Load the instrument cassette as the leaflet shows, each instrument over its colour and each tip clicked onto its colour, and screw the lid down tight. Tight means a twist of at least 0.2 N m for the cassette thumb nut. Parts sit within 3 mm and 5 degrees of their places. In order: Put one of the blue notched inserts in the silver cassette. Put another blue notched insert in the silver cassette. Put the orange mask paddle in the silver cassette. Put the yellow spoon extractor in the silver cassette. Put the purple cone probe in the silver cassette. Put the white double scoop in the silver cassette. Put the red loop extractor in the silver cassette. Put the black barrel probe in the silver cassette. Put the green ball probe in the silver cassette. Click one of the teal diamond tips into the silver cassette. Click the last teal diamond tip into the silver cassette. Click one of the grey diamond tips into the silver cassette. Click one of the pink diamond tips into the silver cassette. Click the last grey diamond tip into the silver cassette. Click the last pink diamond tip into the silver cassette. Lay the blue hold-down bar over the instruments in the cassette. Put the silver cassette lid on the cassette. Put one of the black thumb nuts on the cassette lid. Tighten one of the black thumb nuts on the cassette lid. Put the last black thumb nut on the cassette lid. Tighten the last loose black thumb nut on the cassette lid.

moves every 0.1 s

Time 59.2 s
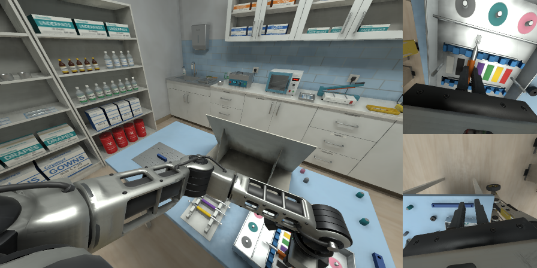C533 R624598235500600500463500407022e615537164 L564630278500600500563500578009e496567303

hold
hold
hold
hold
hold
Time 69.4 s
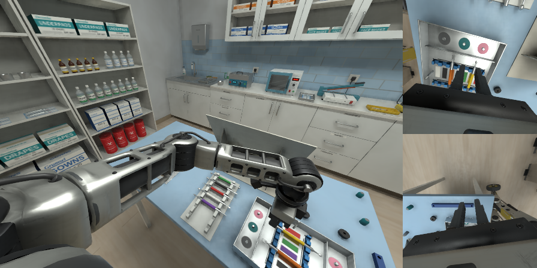C533 R624598235500600500463500407022e615537163 L555616299501600500561499579024e485558316

L442501523
L441501523499498501500
L442502523
L444503523500498501500
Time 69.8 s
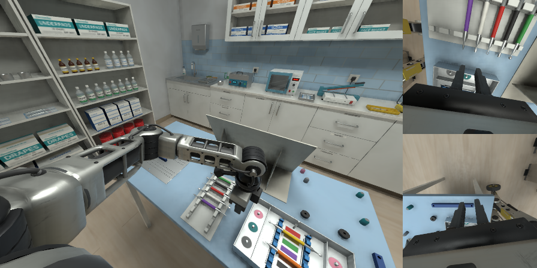C533 R624598235500600500463500407022e615537163 L530616309501600500559500581024e459557323

L449504520
L457507517500499500500
L466510513
L478512509
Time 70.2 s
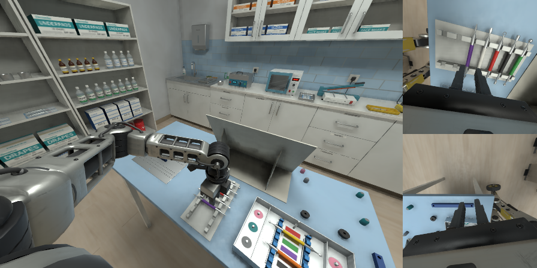C533 R624598235500600500463500407022e615537164 L511619317501600500558499582024e439556323

L488511506
L495508503
L498504500
hold
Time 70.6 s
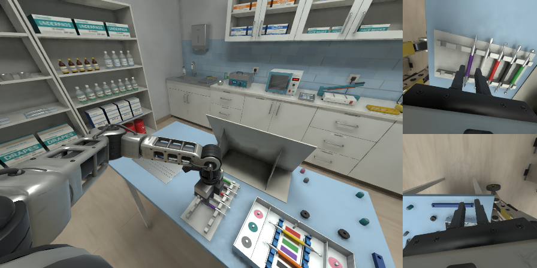C533 R624598235500600500463500407022e615537164 L508622318500600500558500581024e436556322

L500501500500499500500
hold
hold
L501506500
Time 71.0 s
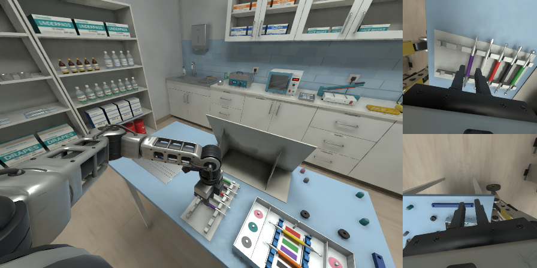C533 R624598235500600500463500407022e615537164 L508622318500600500557500582024e436557322

L501512500500500501500
L501514500
L500513499
L499510500
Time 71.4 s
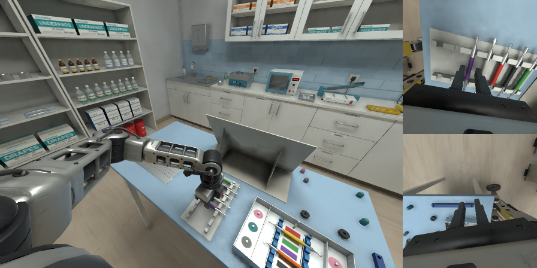C533 R624598235500600500463500407022e615537164 L508628318500600500557500582024e437559321

L500506501
L500504500
L500503499
hold
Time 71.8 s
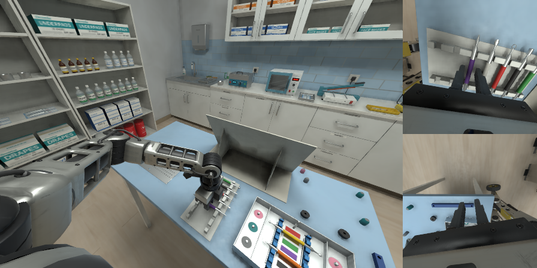C533 R624598235500600500463500407022e615537164 L508630318500600500557500582024e437560321

hold
L500500500500500500483
hold
hold
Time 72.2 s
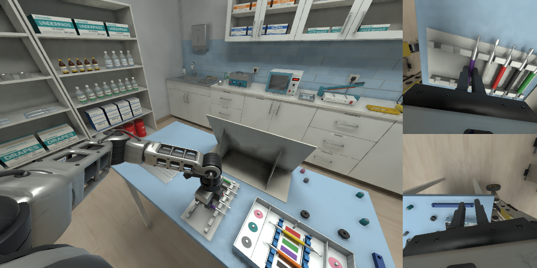C533 R624598235500600500463500407022e615537164 L508630318500600500557500582009e438560321

hold
hold
L500500500500500500497
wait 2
L500491500
L501482500
L502474499
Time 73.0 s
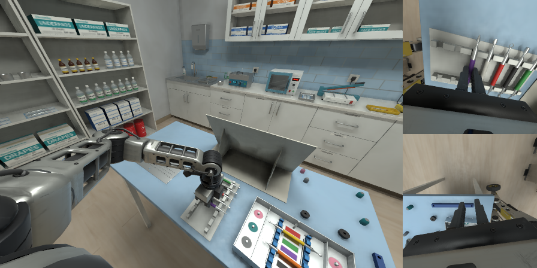C533 R624598235500600500463500407022e615537164 L508626318500600500557500582009e437558321

L505470497
L513475492
L523484486499501500500
L535493479500502500500
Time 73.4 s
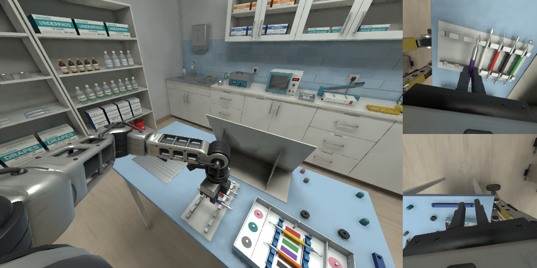C533 R624598235500600500463500407022e615537164 L514616315500600500558500582009e442555323

L544498474500502500500
L550500470
L551499469500502500500
L552499469
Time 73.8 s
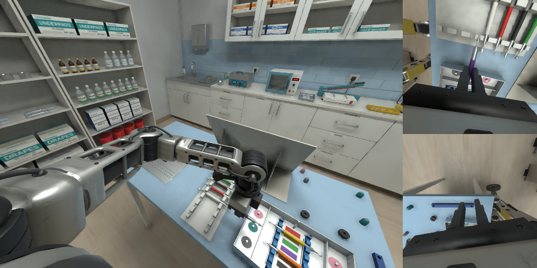C533 R624598235500600500463500407022e615537164 L534615302499600500560501580009e465558322

L551499469500502499500
L549500469
L547501472500502500500
L540503476
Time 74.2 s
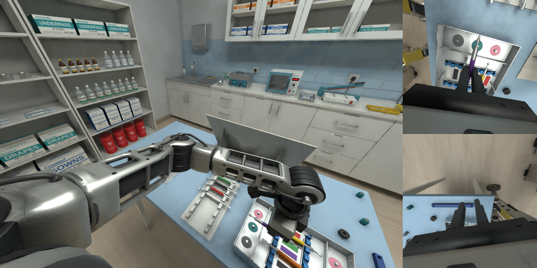C533 R624598235500600500463500407022e615537164 L556616289499600499562501579009e488559313

L532505480500501499500
L523507486
L515508492
L508507496
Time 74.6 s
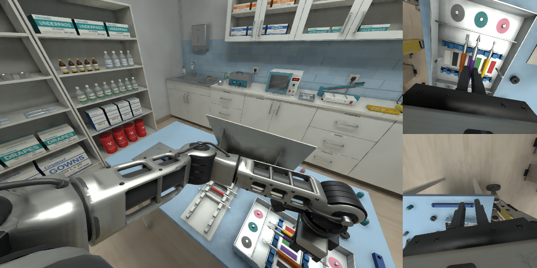C533 R624598235500600500463500407022e615537164 L567618283500600499563501578009e498559306

L503505499
L500502500
hold
hold
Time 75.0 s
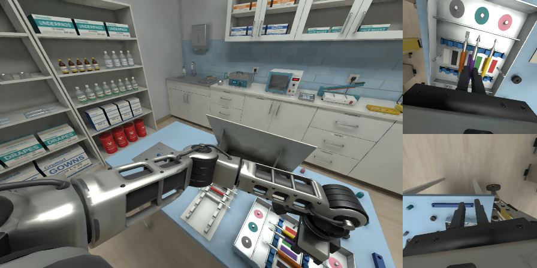C533 R624598235500600500463500407022e615537164 L567620282500600499563501578009e499560305

hold
L500508501501501500500
L500517501
L500521500
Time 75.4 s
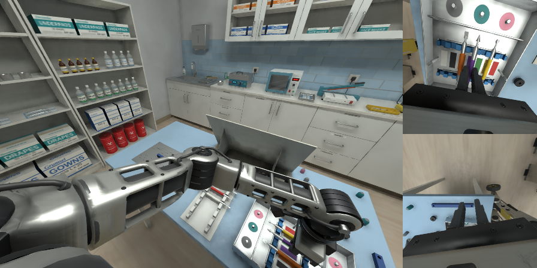C533 R624598235500600500463500407022e615537164 L567624283500600500563500577009e499561304

L499520500
L500515500
L500510500
L500506500
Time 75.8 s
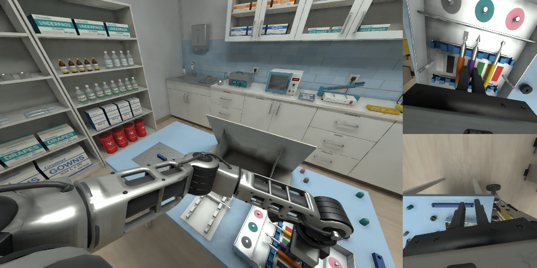C533 R624598235500600500463500407022e615537164 L567630282500600500563500577009e499564303

L500503500
hold
hold
L500501500500500500505
hold
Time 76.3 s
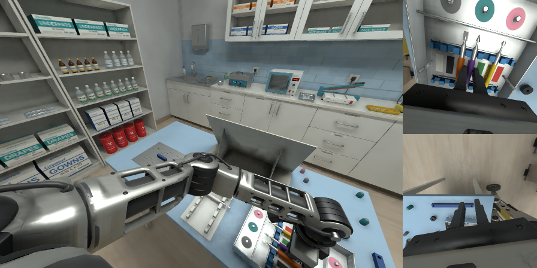C533 R624598235500600500463500407022e615537164 L567631282500600500563500577014e499564302

L500501500
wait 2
L500499500
L500494500
L500487500
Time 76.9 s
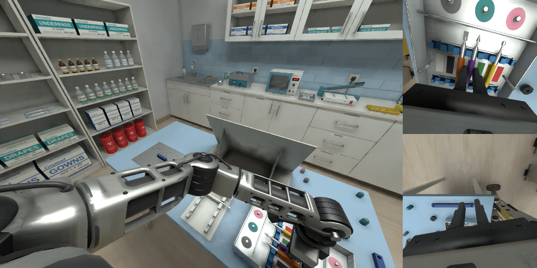C533 R624598235500600500463500407022e615537164 L567630282500600500563500577014e499564303

L499478501500500500510
L497470503
L490471508e490491513
L481480515500499500500
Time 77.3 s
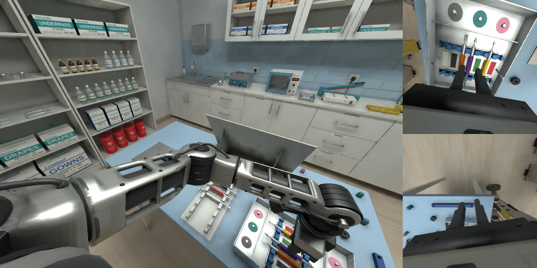C533 R624598235500600500463500407022e615537164 L565619284500600500563500577024e497560307

L471490524
L461496532500498500500
L453499536
L451500538499498501500
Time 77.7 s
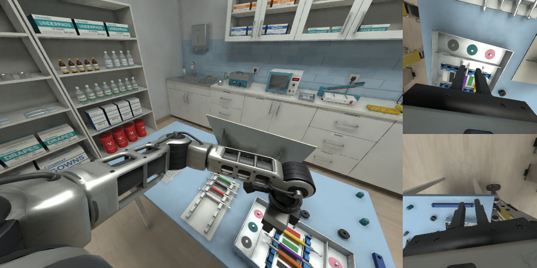C533 R624598235500600500463500407022e615537163 L549616297501600501561499579024e480559317

L451501538
L451501539500498501500
L451501539500498500500
L452501538500498500500
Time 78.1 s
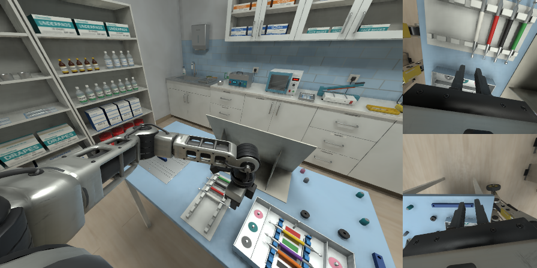C533 R624598235500600500463500407022e615537163 L528616314500600500559500581024e456556324

L457503533
L464507528500499501500
L473510521
L482512514
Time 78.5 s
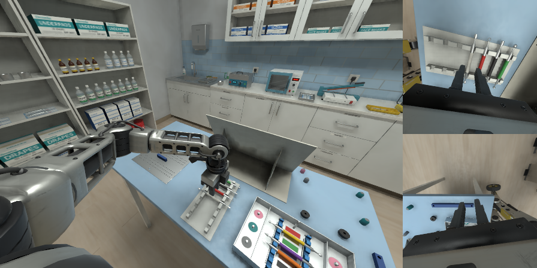C533 R624598235500600500463500407022e615537164 L512618326500600500558500581024e440555323

L490511508
L496507504
L499504501500499500500
hold
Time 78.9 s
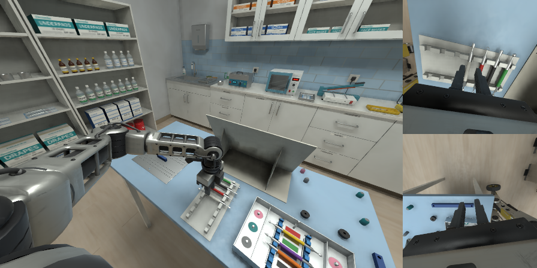C533 R624598235500600500463500407022e615537164 L509622329500600500558500582024e438556323

hold
hold
L500506499
L500513498
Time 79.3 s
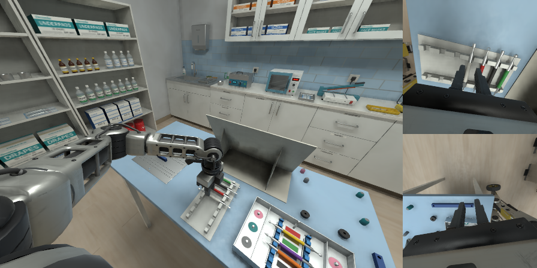C533 R624598235500600500463500407022e615537164 L509624328500600500557500582024e438556322

L500515498
L500513499
L499510500
L500507500
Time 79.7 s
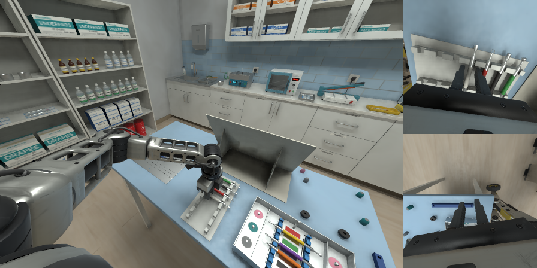C533 R624598235500600500463500407022e615537164 L509629328500600500557500582024e439559322

L500504500
L500502500
hold
L500501500500500500483
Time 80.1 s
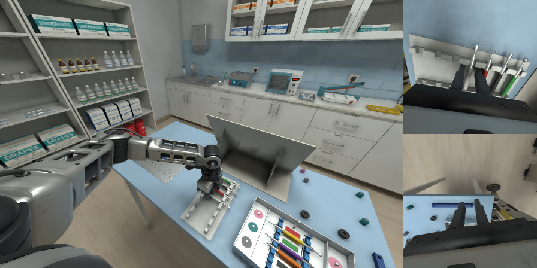C533 R624598235500600500463500407022e615537164 L509630328500600500557500582024e439559321

hold
L500500500
hold
hold
L500500500500500500497
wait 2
L500491500
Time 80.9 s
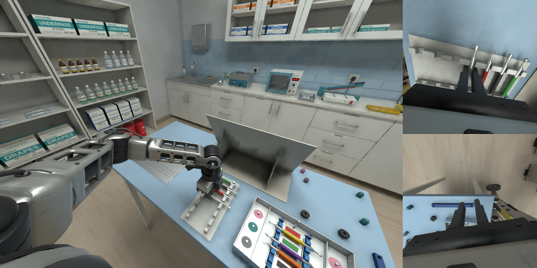C533 R624598235500600500463500407022e615537164 L509630328500600500557500582009e439559321

L501482500
L502473498
L504470494
L510476487500501500500
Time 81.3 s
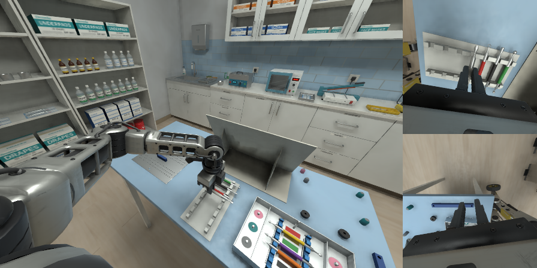C533 R624598235500600500463500407022e615537164 L510618326500600500557500582009e438555323

L517485478
L526493468500501500500
L533497459500502500500
L536500453
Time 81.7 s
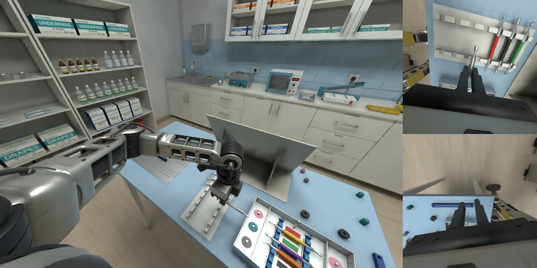C533 R624598235500600500463500407022e615537164 L522615311500600500559500580009e449556324

L537500452500502500500
L538500452
L538499452500501500500
L536500453500502500500
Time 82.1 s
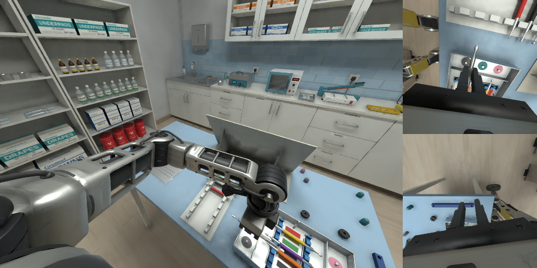C533 R624598235500600500463500407022e615537164 L539615290500600500561500579009e470560320

L534501456
L530503463
L524505470499501500500
L517507478
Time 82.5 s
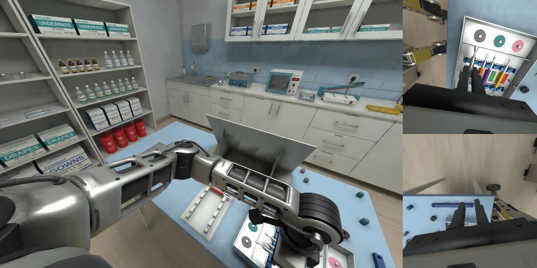C533 R624598235500600500463500407022e615537164 L551617275499600500563501578009e487562312

L511507486500501499500
L506506493
L502505498
hold
